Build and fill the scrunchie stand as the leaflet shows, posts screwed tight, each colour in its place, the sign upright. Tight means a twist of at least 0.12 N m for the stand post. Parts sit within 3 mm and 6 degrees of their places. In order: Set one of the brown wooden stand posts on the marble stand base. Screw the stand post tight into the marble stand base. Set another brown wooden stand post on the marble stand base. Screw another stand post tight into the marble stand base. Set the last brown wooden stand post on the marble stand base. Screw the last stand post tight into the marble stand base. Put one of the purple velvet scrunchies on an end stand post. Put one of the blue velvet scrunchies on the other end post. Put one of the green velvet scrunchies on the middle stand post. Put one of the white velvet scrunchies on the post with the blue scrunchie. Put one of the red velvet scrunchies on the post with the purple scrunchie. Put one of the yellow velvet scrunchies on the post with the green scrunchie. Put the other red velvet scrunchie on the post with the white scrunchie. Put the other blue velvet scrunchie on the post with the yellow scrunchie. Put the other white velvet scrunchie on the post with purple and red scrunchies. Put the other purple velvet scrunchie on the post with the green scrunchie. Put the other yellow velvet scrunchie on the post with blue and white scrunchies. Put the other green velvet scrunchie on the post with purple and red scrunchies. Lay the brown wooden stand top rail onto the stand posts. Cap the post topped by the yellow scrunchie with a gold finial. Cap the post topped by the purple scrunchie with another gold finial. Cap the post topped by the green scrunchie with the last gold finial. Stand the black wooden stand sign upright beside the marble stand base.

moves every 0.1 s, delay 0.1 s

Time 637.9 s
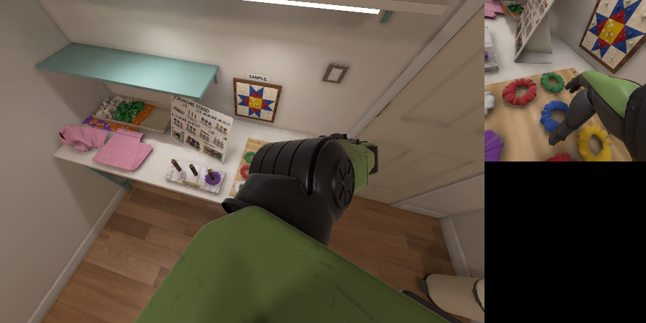C560 R538701361475596490463500593096t515488623i524606624m506606626r490540566e578598305 E442560

R499515499500507500500
R498516499500507500500
R499516499500506500500
R500515500500506500500
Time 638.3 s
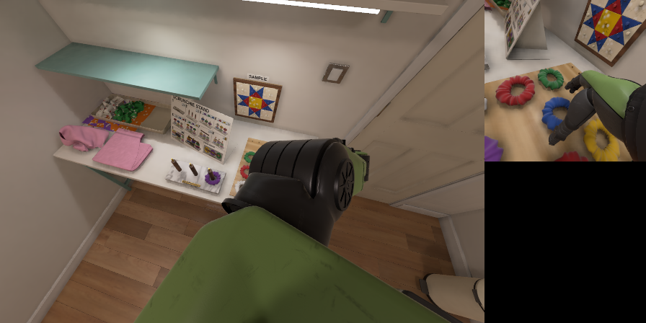C560 R537708361474596493472500596096t515488623i524606624m506606626r490540566e574604302 E442560

R500513501500505500500
R499510500500503500500
R499506500
hold
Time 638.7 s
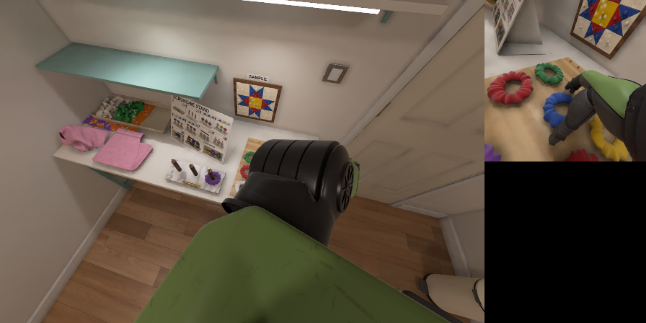C560 R537713361473596494478500598096t515488623i524606624m506606626r490540566e570609300 E442560

hold
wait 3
R501499501
hold
hold
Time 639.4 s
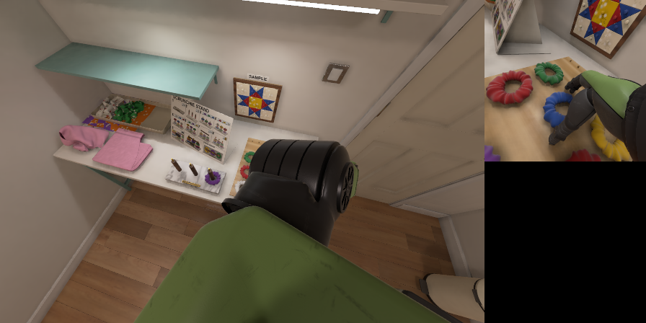C560 R537713361473596494478500598096t515488623i524606624m506606626r490540566e570609300 E442560

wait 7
Rt500510501i500491501m500496499
Ri500486501m500489499
Rt500509501i500493501m500488500
Rt500506500i500495500m500494500
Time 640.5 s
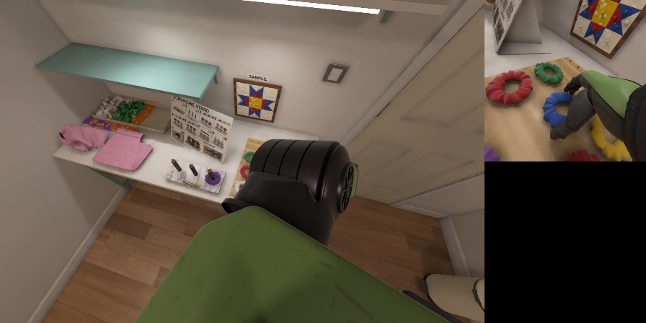C560 R537713361473596494478500598084t515497624i523595625m506597625r490540566e570609300 E442560

Rt500503500i500499500
Rt500508501i500496500m500498500r500500499
Rt500512502i500495501m500495501r500500497
Rt500514502i500493501m500493501
